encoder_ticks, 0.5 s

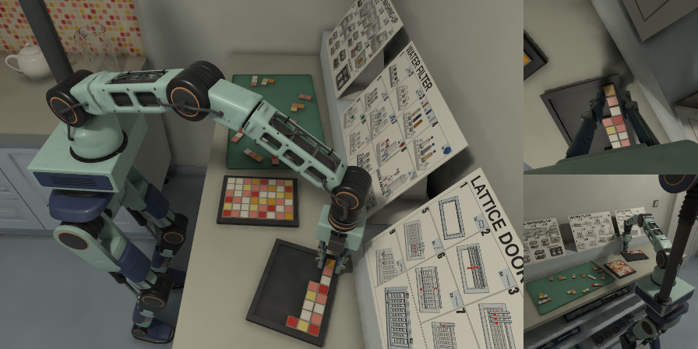R joints 19 66 -2 50 2 63 85, 661 -232 37, 0 0 -100, 96 -27 0, 30. Torso joints 404. Base. Camera 515 -697 835, -4 69 -73, 100 7 1
2267,2802,2022,2620,2073,2769,3012,30,404,0,0,2048

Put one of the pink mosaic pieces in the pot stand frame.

2266,2793,2021,2614,2074,2784,3012,30,404,0,0,2048
